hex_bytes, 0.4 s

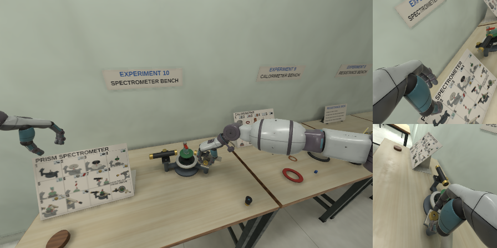R 118 550 539, 0 100 -2, -94 1 35, 16, tips 21 35 153, 25 86 155, 9 56 87. L -602 348 433, 0 100 0, -19 0 -98, 52, tips 21 -22 153, 33 -94 154, 9 -95 154. Base. Head -9 29. Camera 1555, 0 48 88, 100 0 0

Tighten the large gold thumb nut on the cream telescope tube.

800800800800800800FF075B88C7F789F7727F58008008008008008008008008008F2800800800800800800800800800800800800800800
